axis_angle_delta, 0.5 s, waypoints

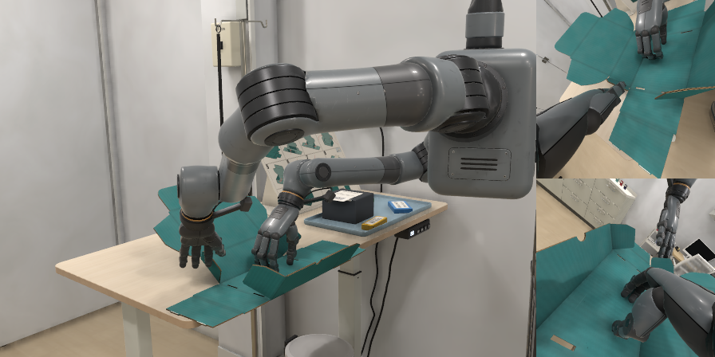R 480 -91 904, 0 -1 -100, 36 93 -1, 45, tips 17 16 123, 26 77 124, 6 78 124, -15 78 121. L 545 160 950, -11 15 -98, -57 80 19, 26, tips 57 -103 74, 33 -140 100, 6 -153 102, -22 -144 97. Base. Camera 14 1154 1392, 36 -91 -21, -93 -36 -3

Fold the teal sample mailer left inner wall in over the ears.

right position: -0.1 -0.3 -1.3; rotation: -0.83 0.53 -0.15 2.2; gripper: 4.9; thumb: 0.0 0.0 0.0; index: 0.1 0.7 0.1; middle: 0.0 0.2 0.2; ring: 0.0 0.0 0.0
left position: -6.8 5.3 -4.2; rotation: -0.84 -0.52 -0.14 13.6; gripper: 2.6; index: 0.0 -0.3 -0.4; middle: 0.0 0.0 0.0; ring: 0.0 0.0 0.0
base: 0.0 0.0 0.0
